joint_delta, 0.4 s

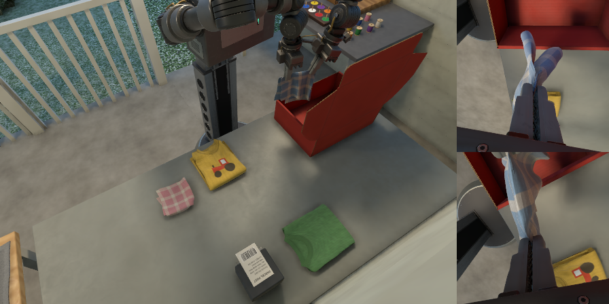R joints 120 1 -99 114 -68 23 136, 392 13 1112, 1 3 -100, 94 -34 0, 3. L joints 116 31 -103 121 -59 25 77, 427 108 1111, -11 -31 -94, 94 -34 0, 3. Torso joints 780. Base. Camera 939 -616 1777, -49 30 -82, 58 81 -5

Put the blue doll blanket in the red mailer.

R499503500502500499499497 L500497501499500499503497 B500500585
